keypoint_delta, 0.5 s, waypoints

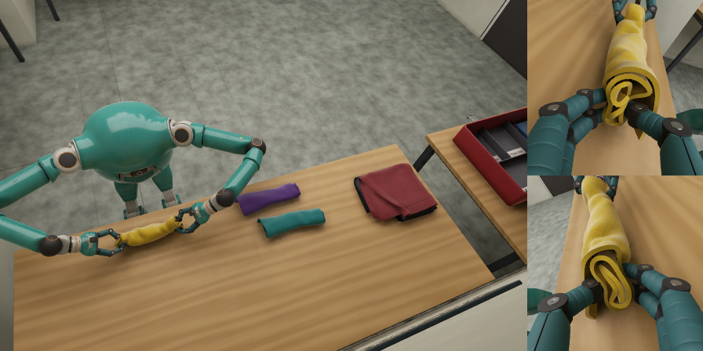R -450 1275 502, 80 52 29, 22 20 -95, 6, tips 0 -11 144, 12 13 146, -12 12 146. L -241 1274 578, -80 52 -29, -45 -20 87, 4, tips 0 11 143, 12 -12 145, -12 -8 145. Base. Camera 2130, 7 83 55, 100 -8 0

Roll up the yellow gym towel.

R495512517492515492493507504t500524486i500478490m500481490 L492513516510513500503506505t500478487i500520491m500516491
